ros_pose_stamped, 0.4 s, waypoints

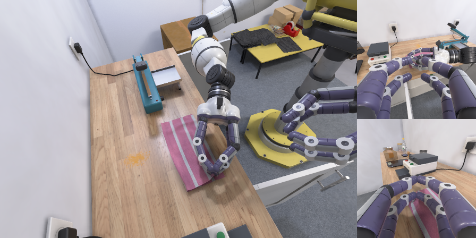R 960 18 920, 74 63 -24, 64 -76 0, 0, tips 30 -7 235, 29 12 236, -29 9 235, -29 -11 236. L 788 125 1061, 68 -60 -42, -66 -75 0, 28, tips 29 27 234, 29 -27 235, -29 -27 235, -29 27 234. Camera 1152 144 1469, -34 -51 -79, -76 64 -8
right_pose: {position: {x: 0.9596, y: 0.0185, z: 0.9205}, orientation: {x: -0.740, y: -0.271, z: -0.579, w: 0.211}}
right_gripper: {position: 0.0000}
right_thumb: {thumb_x: 0.0297, thumb_y: -0.0066, thumb_z: 0.2351}
right_index: {index_x: 0.0295, index_y: 0.0118, index_z: 0.2357}
right_middle: {middle_x: -0.0295, middle_y: 0.0094, middle_z: 0.2354}
right_ring: {ring_x: -0.0295, ring_y: -0.0108, ring_z: 0.2361}
left_pose: {position: {x: 0.7878, y: 0.1248, z: 1.0611}, orientation: {x: 0.789, y: -0.295, z: 0.504, w: 0.190}}
left_gripper: {position: 0.0279}
left_thumb: {thumb_x: 0.0295, thumb_y: 0.0268, thumb_z: 0.2341}
left_index: {index_x: 0.0295, index_y: -0.0267, index_z: 0.2346}
left_middle: {middle_x: -0.0295, middle_y: -0.0273, middle_z: 0.2345}
left_ring: {ring_x: -0.0295, ring_y: 0.0269, ring_z: 0.2340}

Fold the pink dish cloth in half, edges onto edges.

right_pose: {position: {x: 0.9487, y: 0.0259, z: 0.9192}, orientation: {x: -0.740, y: -0.271, z: -0.579, w: 0.211}}
right_thumb: {thumb_x: 0.0297, thumb_y: 0.0232, thumb_z: 0.2183}
right_index: {index_x: 0.0295, index_y: -0.0321, index_z: 0.2109}
right_middle: {middle_x: -0.0295, middle_y: -0.0334, middle_z: 0.2104}
right_ring: {ring_x: -0.0295, ring_y: 0.0335, ring_z: 0.2104}
left_pose: {position: {x: 0.7878, y: 0.1246, z: 1.0611}, orientation: {x: 0.789, y: -0.295, z: 0.504, w: 0.189}}
left_gripper: {position: 0.0281}
left_index: {index_x: 0.0295, index_y: -0.0268, index_z: 0.2342}
left_middle: {middle_x: -0.0295, middle_y: -0.0273, middle_z: 0.2346}
left_ring: {ring_x: -0.0295, ring_y: 0.0262, ring_z: 0.2341}
